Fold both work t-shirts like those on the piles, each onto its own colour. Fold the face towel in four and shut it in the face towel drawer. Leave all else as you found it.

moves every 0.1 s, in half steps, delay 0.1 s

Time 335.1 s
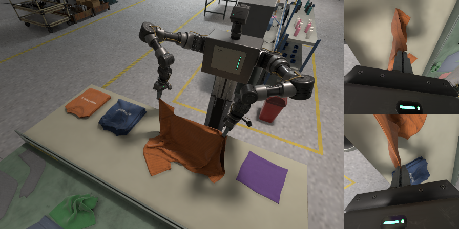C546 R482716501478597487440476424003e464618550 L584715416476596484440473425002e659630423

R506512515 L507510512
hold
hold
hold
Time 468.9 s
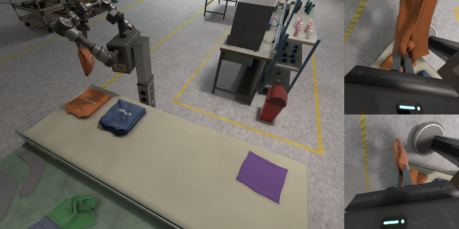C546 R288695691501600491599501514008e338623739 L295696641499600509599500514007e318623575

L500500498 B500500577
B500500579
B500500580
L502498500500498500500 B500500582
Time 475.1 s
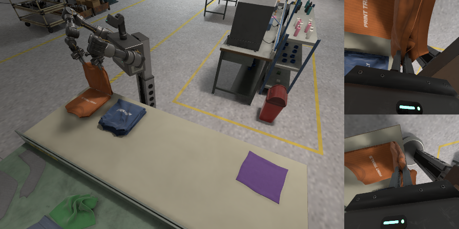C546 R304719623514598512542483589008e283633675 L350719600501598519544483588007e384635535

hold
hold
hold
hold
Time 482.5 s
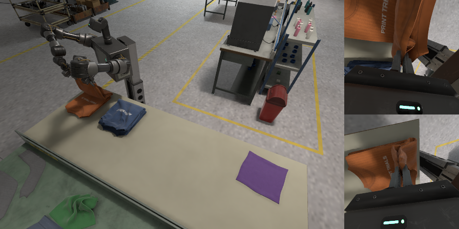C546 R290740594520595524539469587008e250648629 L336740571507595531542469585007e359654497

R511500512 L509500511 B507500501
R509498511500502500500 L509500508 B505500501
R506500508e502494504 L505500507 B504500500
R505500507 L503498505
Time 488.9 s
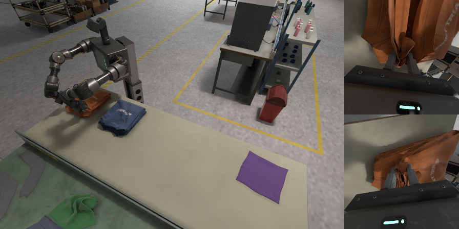C546 R273783561532586540535450579028e271688588 L318784537516586548539449577028e358689486

hold
R500500500
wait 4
R498500499499500502504 L498500499499500502500
R495494493496500502500 L498494493496500502500
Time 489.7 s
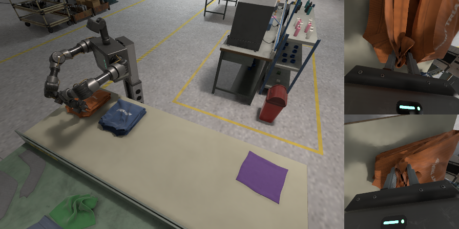C546 R273783561531586540535450579029e271688588 L318783537516586548539450577028e358689486

R493484486492500504500 L493484486492498504505
R490472481486500507497 L488470480486498507500
R488464477481500510500 L488460477481500510500e506452502
R490456481477502512500 L491454482477500512500e505442504
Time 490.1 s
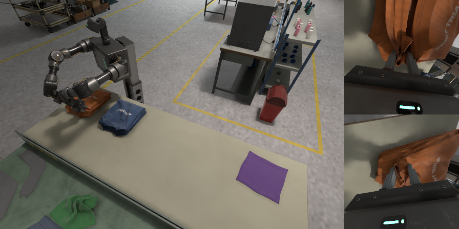C546 R272779558528590534536457582029e267683591 L316779534513590542540456580033e359683486

R492450488474502512500 L495454488474500512496
R497448495474502512500 L497452495474498512500
R500452500474502512500 L500454497474498512497
R502458501478502510504 L502460501478500510500
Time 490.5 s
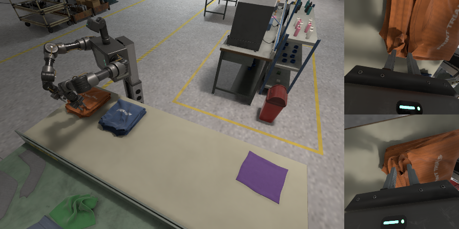C546 R271768556519597516541478588029e257671602 L315769532503597524543477588029e360672487

R502468501484500507500 L503470503482500509500
R502484501492500504500
L500496500
R500500500500500500497
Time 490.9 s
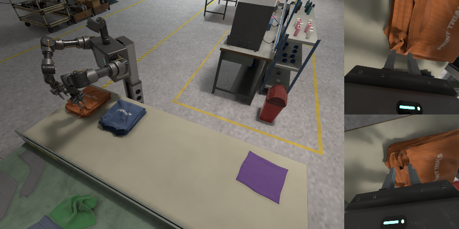C546 R271764556516598508542486590033e253668607 L316765532499599516543486589030e360668488

hold
hold
R502500501
hold
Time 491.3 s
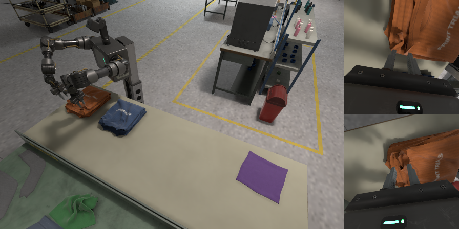C546 R271764556516598508542486590030e253668607 L316765532500599516543486589030e360668488

hold
hold
hold
hold
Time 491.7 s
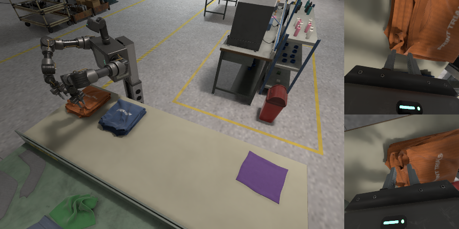C546 R271764556516598508542486590030e253668607 L316765532500599516543486589030e360668488

R505500510496500502497 L502498513495500503497
R511502518490502505490 L504500527490500505490
R519502527485502508500 L508498543485500508500
R526500535481502510497 L510498556482498511494
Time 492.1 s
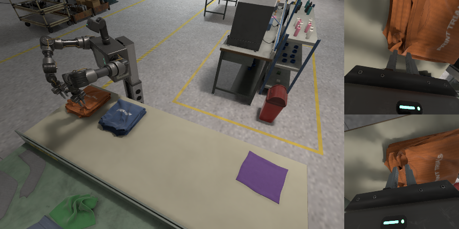C546 R273764558513599502543492590020e250667611 L317765536497599511544492590020e356667491

R530500542479500509500 L512500563481498513500
R532502546482500509500 L514506561482500511500
R526516543488500505500 L516520553488500505500e440500549
R521532537493500502497 L518536544496500502497e451520539
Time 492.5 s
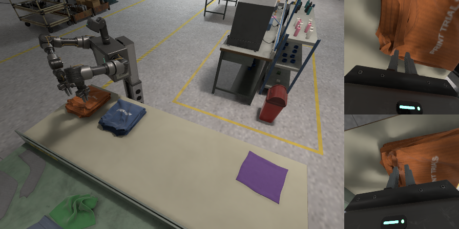C546 R279766568506599489543507590014e244667619 L320768549489599499543506590014e344665500

R515552529 L517552530
R510562519 L514562520500500500500
R507568511500500500500 L509566511497500500500
R505566504497500503500 L503564505496500502500
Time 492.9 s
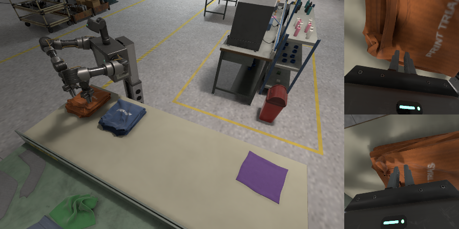C546 R281777571506599489543507590014e242676619 L322778553489599498543506590014e338676504

R503556503496500502500 L500554503495500503500
R502540501496500502500 L499540502
R500522500 L500522500
hold
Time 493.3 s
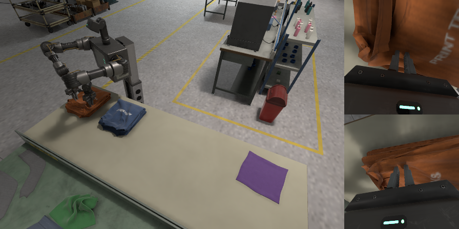C546 R282785572505599487543510590014e242683618 L322785553488599495543509590013e335683506

hold
L497514500500500500500
hold
hold
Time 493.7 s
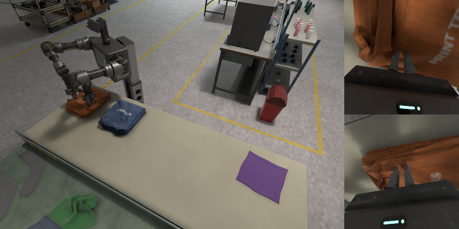C546 R282785572505599487543510590014e242683618 L322785553488599495543510590013e335683506

hold
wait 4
R498508496500500500510 L497512495502500501510
R495508490501500498519 L494512492502500501519
R493506486 L492514488501498498500
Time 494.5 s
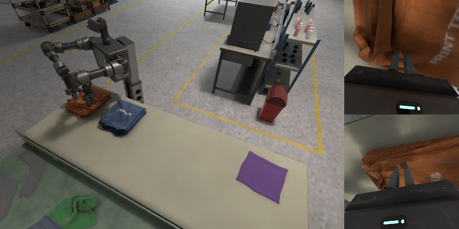C546 R281785572505599487543510590014e242683618 L322785553488599496543509590014e336683505

R492506485501500498526 L490514487501498498525
R495508490 L494514492503500500500
R497508495501500498510 L497514497503500500510
R495506493501500498500 L495514493
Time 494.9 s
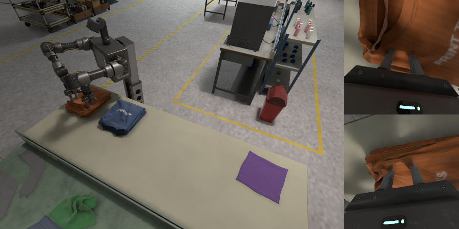C546 R280784569505599488543509590049e243683617 L321785550488599497543508590048e338682502

R495508493503500497510 L495514493503500500511
R494508492 L494512492
R495508493501500498510 L495514493500500500511
R494508492 L495512490500500500500
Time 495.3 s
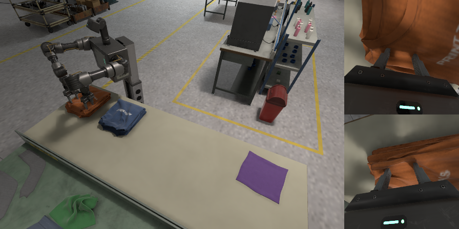C546 R279784566507599489543507590070e243683616 L319785548489599499543506590069e340682500

R495510493503500500510 L496514492501498498511
R495508490 L496514489500498500500
R494510492501500498510 L496512492500500500511
R493508489500500500500 L495512490e500504500
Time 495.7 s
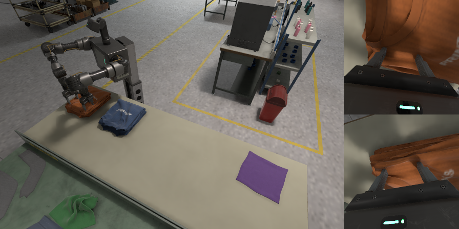C546 R278785565507599491543505590086e244683615 L319785546490600500543504590085e343683498

R494508492500500500510 L494514492500500500510e500506500
R493508489 L493512489
R495510490500500500510 L495512490500500500511
R493508489500500500500 L495512488
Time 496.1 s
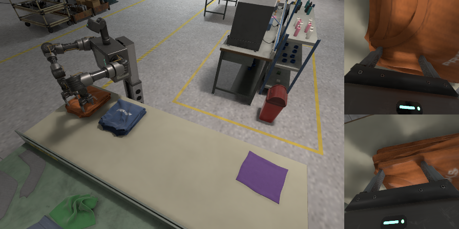C546 R277785563507599492543504590105e245683613 L318785544491600501544503590104e344682497

R495510490e506500492 L495512490500498500500
hold
R497508495497500500500
hold
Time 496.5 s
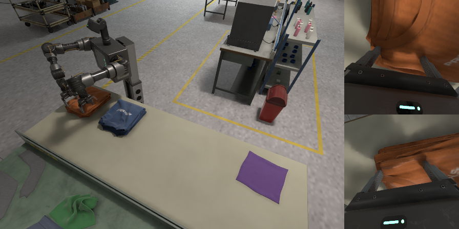C546 R277785562508599494543502590108e246683612 L317785544492600503543501590108e345683496

hold
hold
R495496493 L496498492
R495482490499500502493 L495486490499500502494
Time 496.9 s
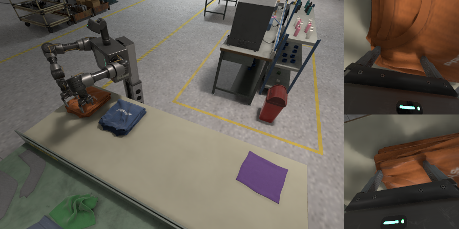C546 R277785562509599494543502590108e246683612 L317785543492600503543501590108e346682496

R492464485501500498500 L490466487502500501500
R491450482504500498490 L490450484504500498490
R490444481505500497489 L490442481505500497490
R490444478508500496480 L490446478508500496480
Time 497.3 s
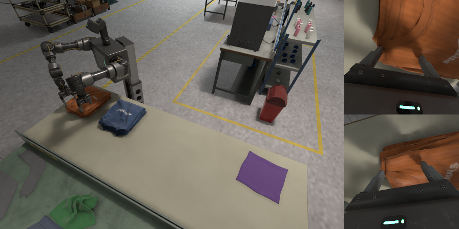C546 R275777559510599496543500590091e247677611 L315778541492600505543499590095e350676494

R488446474508498496500 L485448474508500496500
R488448471505498497488 L485450474505500497485
R486448473504500498500 L485448474504500498500
R487450476504500498494 L488446477504500498494
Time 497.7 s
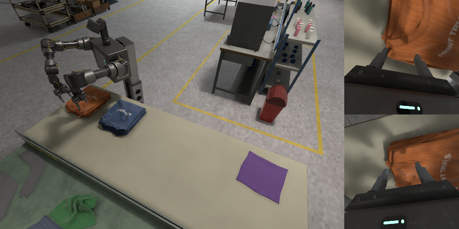C546 R272765553512599501543494590066e251670609 L312766535495599510543494590066e356668491

R488458480 L490456481e518466500
R490468484 L491468482501500498500
R495484490e511484493
L498496496
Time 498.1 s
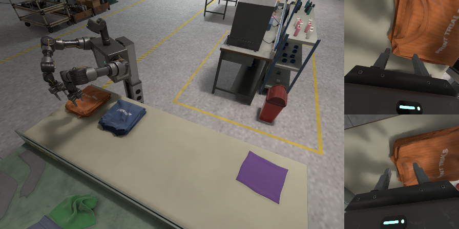C546 R270758550513599502542493590060e254666607 L311759532495599511543492590060e359663491

hold
hold
hold
hold
hold
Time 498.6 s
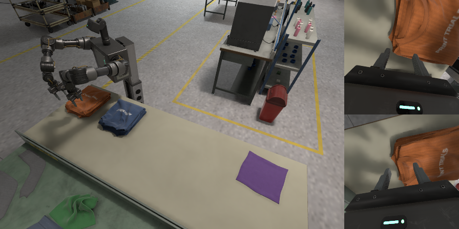C546 R270758550513599502542493590060e255666607 L311759532496599511543492590060e359663491

L500502500
R500502500
L500502500
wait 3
B499500504
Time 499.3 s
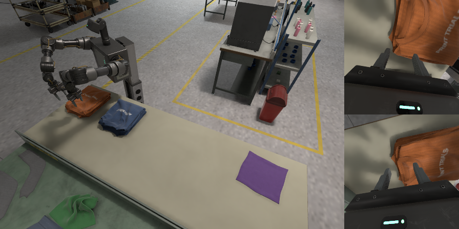C546 R270759550513599502542493590060e255666607 L311759531496599511543492590060e358663491

B494500514
R500498500 L500500500 B488500528
R506496500 L506498500 B482499542
B477499556
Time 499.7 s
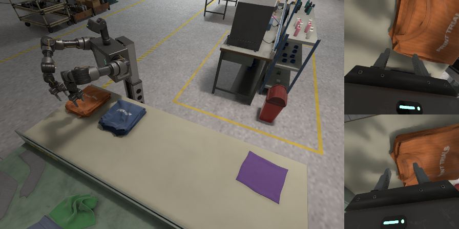C546 R279759545513599503535493593060e260666600 L321760530495599511536492593060e372663493

R508498500 L508498500 B474498564
R503500500 B471498570
B470498571
B470498570
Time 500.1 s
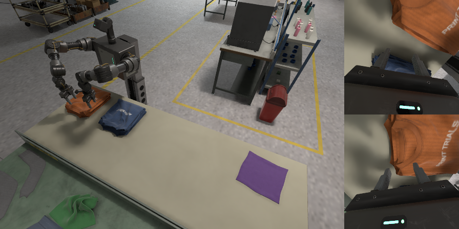C546 R304759536512599505518493598060e277666585 L348760528493599510519492598060e409663504

B472498567
B475498559
B479499550
B484499537
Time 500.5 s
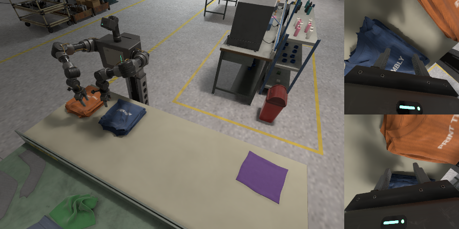C546 R332758532510599507499493600060e295666575 L376759533491599508500492600060e439663519

R496502500502500499500 B490500523
R494502500 L493500498 B496500510
B499500505
R495502498 L495502498 B499500510
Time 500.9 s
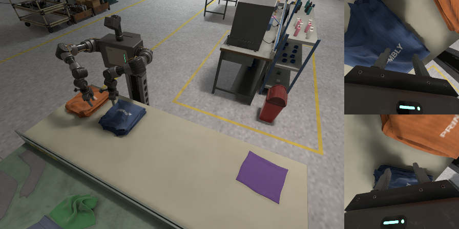C546 R340758532510599509493492599060e299666574 L384759536490599507494492600060e446663524

B498500519
B497500526
B496500532
R504498501 L504500501 B496500538
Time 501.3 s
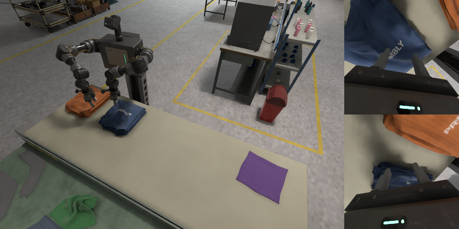C546 R347759530510599509487492599060e305666568 L391759536490599507488492599060e455664529

B495499544
L500500500 B495499550
B494499555
B493499560
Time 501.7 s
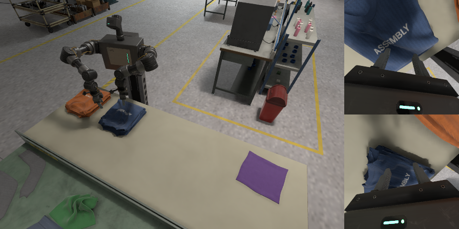C546 R369759526508599511472492596060e320666558 L411759539489599505473492596060e474664541

R502500502 B492499565
B492499570
B492499573
B491499577
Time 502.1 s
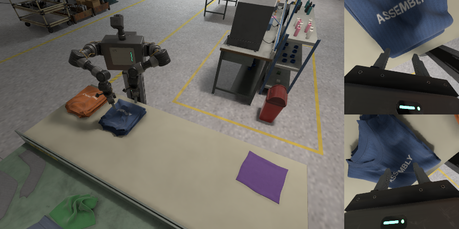C546 R397759527506599512452492588060e342666548 L435759548488599503453492588060e496664563

L502500500 B491499580
R502498502 B490499582
B490499584
B490499584
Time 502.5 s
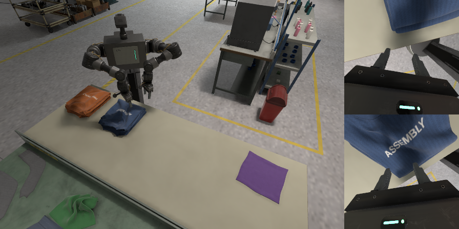C546 R429759535502599513432492573060e371666542 L461760566488599500433492574060e516664595

B491499584
B491499584
B491499583
B491499581
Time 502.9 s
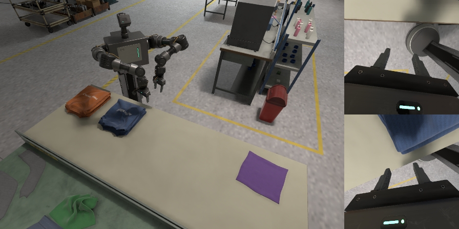C546 R456759549499599513418492556060e401666544 L480760586488599497418492557060e528664632

B491499579
B491499579
B491499576
B492499570
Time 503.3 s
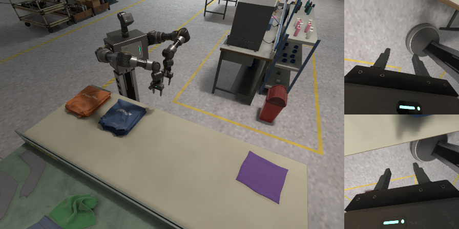C546 R482759573496599513406492533060e427666552 L496759615489599494406492534060e531664667

B493499567
B493499562
R498500497 B493499558
L497500500 B494499552
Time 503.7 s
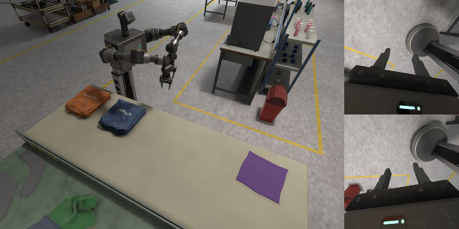C546 R495759592494599512402492516060e447666563 L501760635490599493402492517060e526664696

L497498499 B495499546
B496499539
B497499533
B497499527
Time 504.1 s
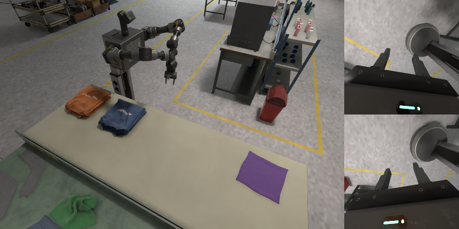C546 R503758607492599511400492503060e458666572 L503759652492599491400492504060e521663713

R499500498 L499500498 B498499521
B499499513
R498500496 L498500496 B500499507
B502499502
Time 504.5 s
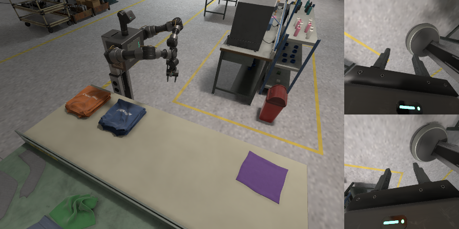C546 R505758614492599510400492498060e462666575 L503759658492599491400492499060e518664719

B507499500
B513499501
B519499503
B525499506
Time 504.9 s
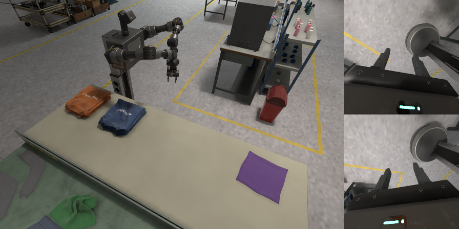C546 R509758610492599511400492499060e465666572 L507759655492599491400492500060e523664715

B531500507
B535500509
B541500508
B545500508
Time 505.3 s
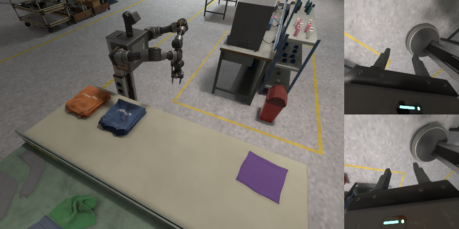C546 R520758605492599511400492499060e478666566 L519759649492599491400492500060e537664709

B551501508
B554501508
B558501506
B561501505
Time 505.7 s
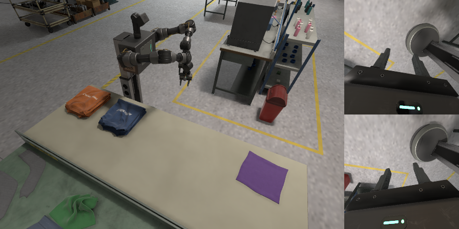C546 R541759596492599511400492499060e500666557 L540759641492599491400492500060e558664700

B565502505
B567502504
B568502501
B570501500
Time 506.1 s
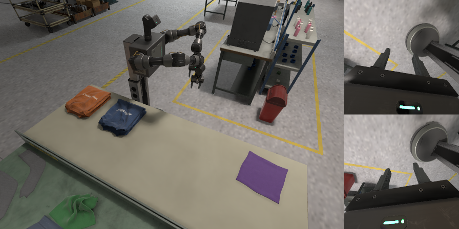C546 R568759586492599510400492498060e527666546 L566759631492599491400492499060e584664690

B572501499
B574501499
B573501499
B571501498
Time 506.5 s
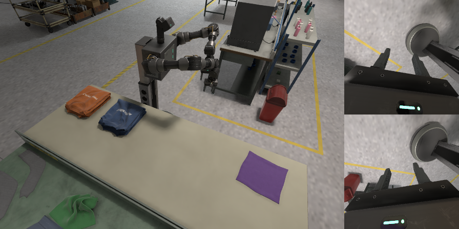C546 R596758574492599510400492497060e556666534 L594759618492599491400492498060e612664678

B572501498
B570501498
B567501498
B566501498
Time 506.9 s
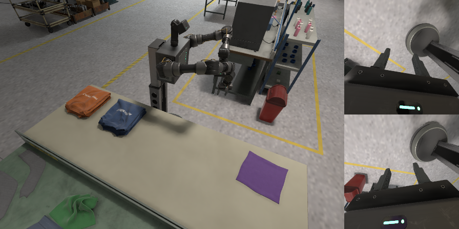C546 R628759561492599510400492497060e584666522 L626759605492599491400492498060e641664666

B563500498
B561500497
B555500499
B552501500
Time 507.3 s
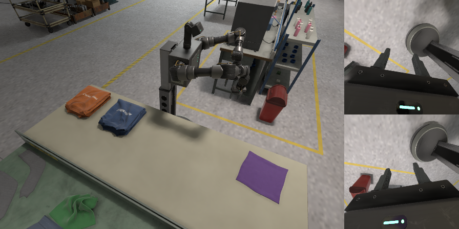C546 R652759550492599511400492498060e608666511 L650760594492599491400492499060e665664655

B549500500
B543500498
B539500499
B533500501
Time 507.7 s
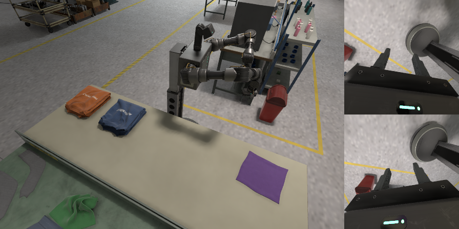C546 R670759542492599511400492498060e626666504 L668760587492599491400492499060e682664647

B528500500
B522500500
B516500500
B510500500
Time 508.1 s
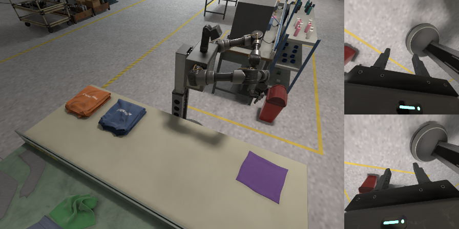C546 R678759538492599511400492498060e635666499 L676760583492599491400492499060e692664643

hold
B503500501
B507500502
B513500502
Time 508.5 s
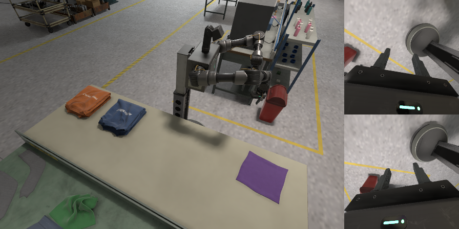C546 R680758537492599510400492498060e637666498 L678759582492599491400492499060e694664642

B519500501
B525500500
L504502498 B531500500
B536500499
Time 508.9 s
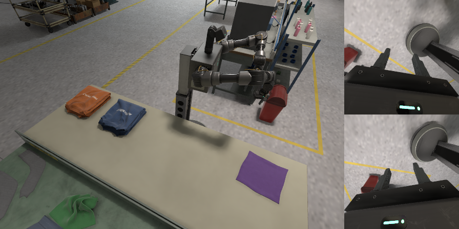C546 R689759534492599510400492497060e647666495 L687759579492599491400492498060e703664639

B540500499
B545500500
B551500500
B555500500
